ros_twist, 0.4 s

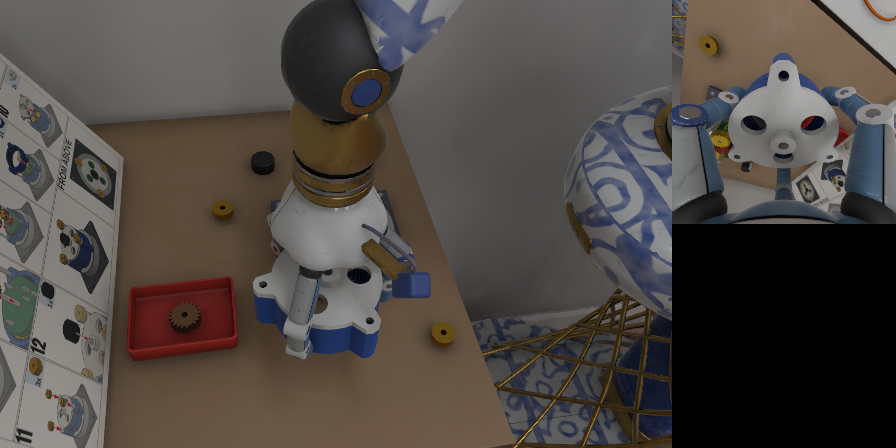R 507 98 106, 1 0 -100, 100 3 1, 91, tips 0 -55 147, 47 26 146, -45 26 146. Base. Camera 568 404 565, -14 -64 -75, -99 16 5

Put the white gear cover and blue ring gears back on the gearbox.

twist: {linear: {x: -0.058, y: -0.190, z: 0.084}, angular: {x: 0.00, y: 0.00, z: 0.00}}
gripper: {position: 0.076}
thumb: {thumb_x: 0.000, thumb_y: 0.000, thumb_z: 0.000}
index: {index_x: 0.000, index_y: 0.000, index_z: 0.000}
middle: {middle_x: 0.000, middle_y: 0.000, middle_z: 0.000}
cmd_vel: {linear: {x: 0.000, y: 0.000}, angular: {z: 0.000}}
